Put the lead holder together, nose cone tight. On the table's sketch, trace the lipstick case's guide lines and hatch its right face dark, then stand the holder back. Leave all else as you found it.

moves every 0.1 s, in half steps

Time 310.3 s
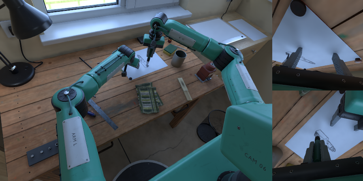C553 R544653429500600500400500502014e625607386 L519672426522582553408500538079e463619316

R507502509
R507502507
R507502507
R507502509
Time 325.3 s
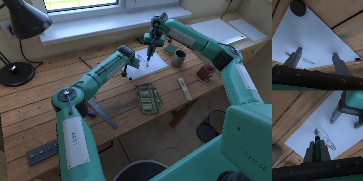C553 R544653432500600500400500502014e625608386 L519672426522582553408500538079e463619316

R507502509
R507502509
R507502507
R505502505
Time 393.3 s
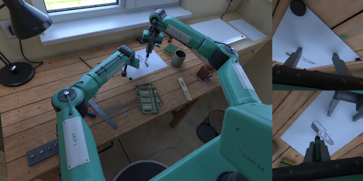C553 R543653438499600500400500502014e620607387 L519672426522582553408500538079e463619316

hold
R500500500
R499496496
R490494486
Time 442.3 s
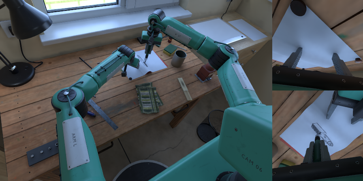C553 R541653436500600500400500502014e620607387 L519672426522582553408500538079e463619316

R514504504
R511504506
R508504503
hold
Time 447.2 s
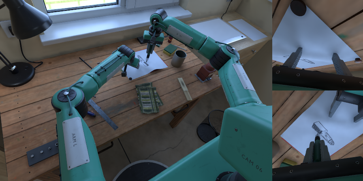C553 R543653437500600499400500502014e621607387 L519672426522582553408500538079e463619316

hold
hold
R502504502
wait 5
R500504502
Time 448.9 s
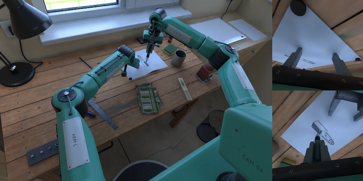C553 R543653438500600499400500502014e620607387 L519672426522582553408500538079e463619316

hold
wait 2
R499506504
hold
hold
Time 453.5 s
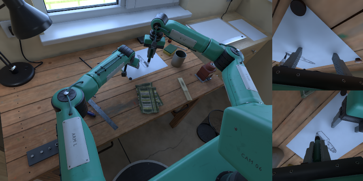C553 R544653427500600500400500502014e627608386 L519672426522582553408500538079e463619316

R503494496
R503498496
R501504496
R501506496
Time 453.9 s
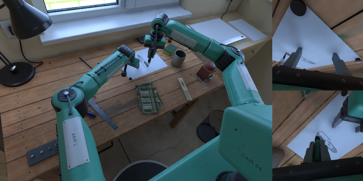C553 R545653427500600500400500502014e628608386 L519672426522582553408500538079e463619316

R498504498
R500502500
R504502501
R508502503
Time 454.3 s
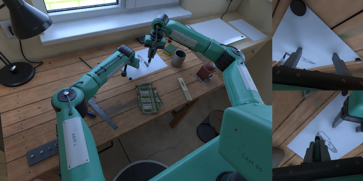C553 R545653427500600500400500502014e628608386 L519672426522582553408500538079e463619316

hold
hold
R498496498
R497490495
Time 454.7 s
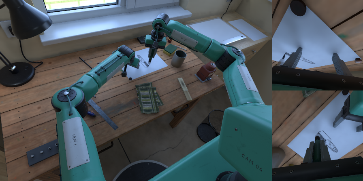C553 R546653427500600500400500502014e628608386 L519672426522582553408500538079e463619316

R495490495
R493492495
R493498495
R497502495
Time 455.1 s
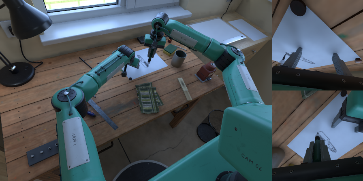C553 R544652427500600500400500502014e627608386 L519672426522582553408500538079e463619316

R500506498
R500508500
hold
R500502500
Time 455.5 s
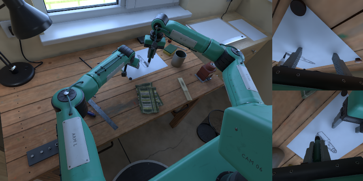C553 R545653427500600500400500502014e627608386 L519672426522582553408500538079e463619316

R504502503
R506502503
R506502503
R506502503
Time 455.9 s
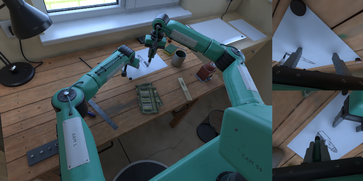C553 R545653428500600500400500502014e628608386 L519672426522582553408500538079e463619316

R504502503
hold
R500496498
R500490498
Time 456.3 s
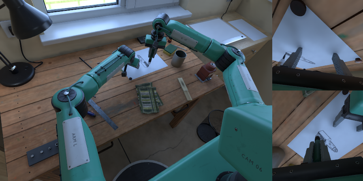C553 R546653428500600500400500502014e628608386 L519672426522582553408500538079e463619316

R495490495
R491494493
R493500493
R496502497
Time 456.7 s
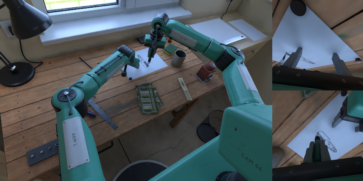C553 R545652427500600500400500502014e627608386 L519672426522582553408500538079e463619316

R498504498
R498506498
R500504498
R500502500
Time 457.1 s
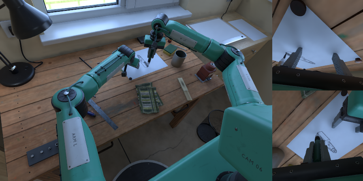C553 R545653427500600500400500502014e627608386 L519672426522582553408500538079e463619316

R504502503
R505504505
R509504505
R509504505
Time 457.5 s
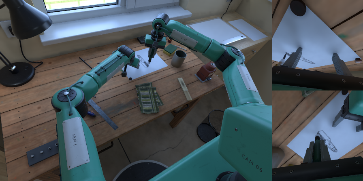C553 R546653428499600500400499502014e628608386 L519672426522582553408500538079e463619316

hold
hold
R500498500
R498492498
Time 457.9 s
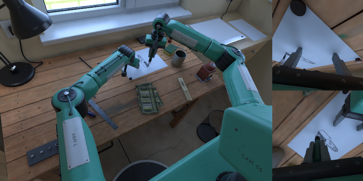C553 R546653428500600500400500502014e628608386 L519672426522582553408500538079e463619316

R493490493
R489492490
R491498493
R495502495
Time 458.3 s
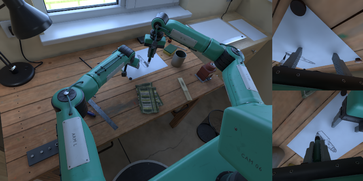C553 R544652427500600500400500502014e627608386 L519672426522582553408500538079e463619316

R498506498
R500506498
hold
R502502498
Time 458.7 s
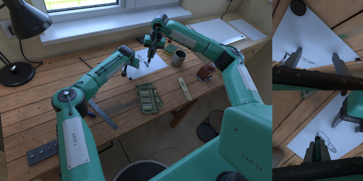C553 R544653427500600500400500502014e627608386 L519672426522582553408500538079e463619316

R506502503
R507502505
R509502505
R509502505
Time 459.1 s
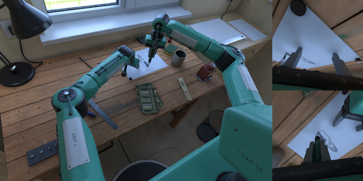C553 R546653428500600500400500502014e628608386 L519672426522582553408500538079e463619316

hold
R502502502
R498496500
R496490497
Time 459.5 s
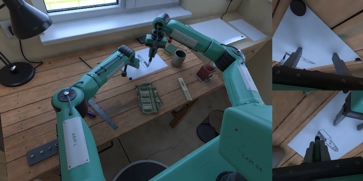C553 R546653429500600500400500502014e628608386 L519672426522582553408500538079e463619316

R491490493
R487492490
R489498492
R495502495
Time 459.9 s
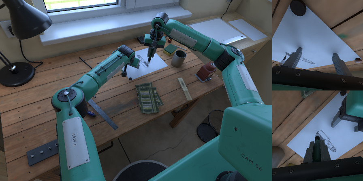C553 R544652427500600500400500502014e627608386 L519672426522582553408500538079e463619316

hold
hold
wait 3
R498502498
R500506498
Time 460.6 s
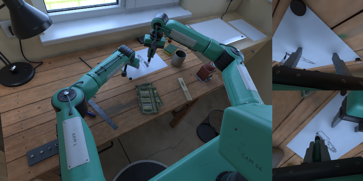C553 R544653427500600500400500502014e627608386 L519672426522582553408500538079e463619316

R500506498
R502504498
R506502503
R509502505
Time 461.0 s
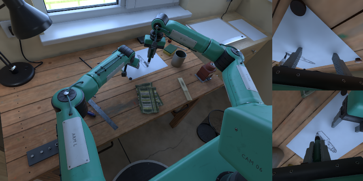C553 R545653428500600500400500502014e627608386 L519672426522582553408500538079e463619316

R511502508
R511504506
R508504503
R504502501
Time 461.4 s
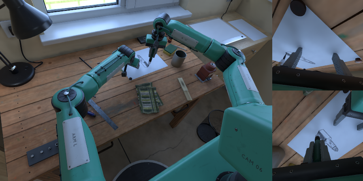C553 R547653429499600500400499502014e629608386 L519672426522582553408500538079e463619316

R500496500
R496492497
R489490490
R484494485
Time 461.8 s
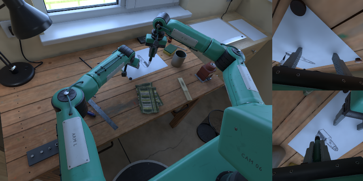C553 R546652428500600500400500502014e628608386 L519672426522582553408500538079e463619316

R487500490
R493504495
R498506498
R498506498
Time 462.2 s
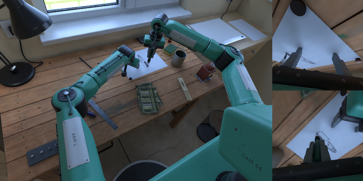C553 R544653427500600500400500502014e627608386 L519672426522582553408500538079e463619316

R500504498
R502504498
R506504501
R509504505
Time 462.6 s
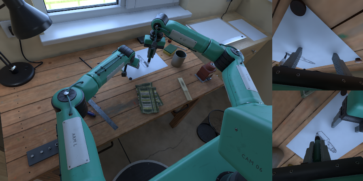C553 R544653427500600500400500502014e627608386 L519672426522582553408500538079e463619316

R509504507
R509504507
R509504505
R510504503
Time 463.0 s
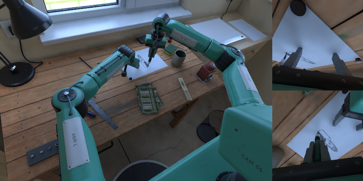C553 R546653429499600500400499502014e628608386 L519672426522582553408500538079e463619316

R508504503
R504502501
R500496498
R499490496
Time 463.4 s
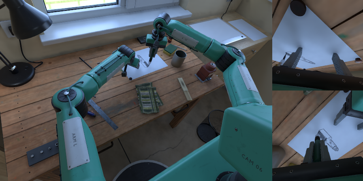C553 R547653429500600500400500502014e629608386 L519672426522582553408500538079e463619316

R489490490
R482494485
R486498488
R493502495
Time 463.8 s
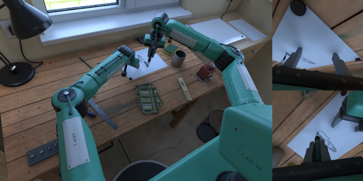C553 R544652427500600500400500502014e627608386 L519672426522582553408500538079e463619316

R498506498
R500508500
hold
R502502500
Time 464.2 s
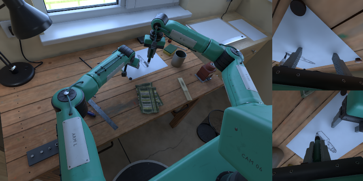C553 R544653427500600500400500502014e627608386 L519672426522582553408500538079e463619316

R504502503
R509502505
R511502508
R511502508
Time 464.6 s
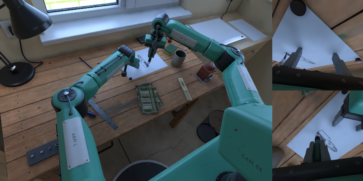C553 R546653429500600500400500502014e628608386 L519672426522582553408500538079e463619316

R509502507
R507502505
R506502503
hold
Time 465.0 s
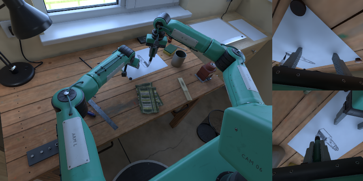C553 R547653430500600500400500502014e628608386 L519672426522582553408500538079e463619316

R500496498
R497490495
R487490490
R482494485
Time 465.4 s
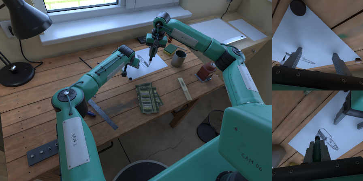C553 R546652429500600500400500502014e628608386 L519672426522582553408500538079e463619316

R484500487
R493502493
R499506496
R500506498
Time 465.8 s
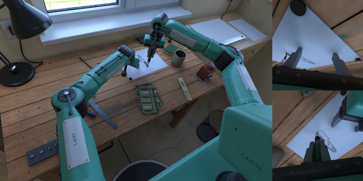C553 R544653428500600500400500502014e627608386 L519672426522582553408500538079e463619316

hold
R502502500
R506502503
R509502505
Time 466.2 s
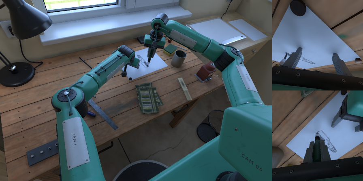C553 R545653428500600500400500502014e627608386 L519672426522582553408500538079e463619316

R509502507
R509502507
R511502506
R511504506
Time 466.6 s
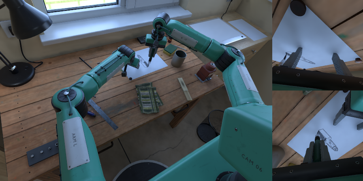C553 R547653429500600500400500502014e628608386 L519672426522582553408500538079e463619316

hold
R504502501
R502498500
R498492498
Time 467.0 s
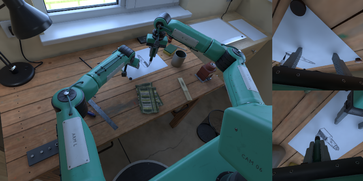C553 R548653430500600500400500502014e629608386 L519672426522582553408500538079e463619316

R485490490
R476492482
R480498485
R491502493
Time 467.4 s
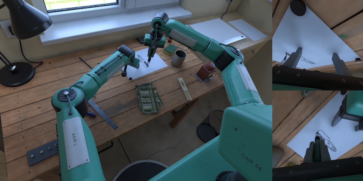C553 R544652428500600500400500502014e626608386 L519672426522582553408500538079e463619316

hold
hold
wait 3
R498502498
R498506498
